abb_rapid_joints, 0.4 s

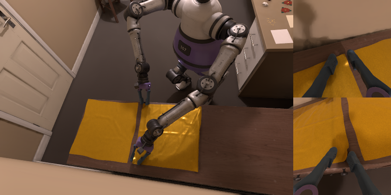R joints 108 -4 -133 75 71 -11 -87, 615 134 831, 50 59 -64, 43 -81 -40, 26. L joints 80 20 -84 27 56 -31 -115, 850 371 830, 81 15 -56, 44 -79 42, 26. Torso joints 105. Camera 754 577 1688, -17 -47 -87, -79 60 -17
T_ROB_R: MoveAbsJ [108.5,-4.4,-132.6,75.0,70.8,-11.0,-87.4], vmax, fine, tool0;
T_ROB_R: g_MoveTo 25.8;
T_ROB_L: MoveAbsJ [80.2,20.2,-84.2,26.8,56.2,-31.1,-115.5], vmax, fine, tool0;
T_ROB_L: g_MoveTo 25.6;
Set_torso [104.8];

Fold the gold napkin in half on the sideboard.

T_ROB_R: MoveAbsJ [110.6,-5.2,-129.1,71.7,104.5,-22.4,-130.9], vmax, fine, tool0;
T_ROB_R: g_MoveTo 29.9;
T_ROB_L: MoveAbsJ [82.2,20.9,-87.7,30.2,53.4,-34.8,-120.2], vmax, fine, tool0;
T_ROB_L: g_MoveTo 29.6;
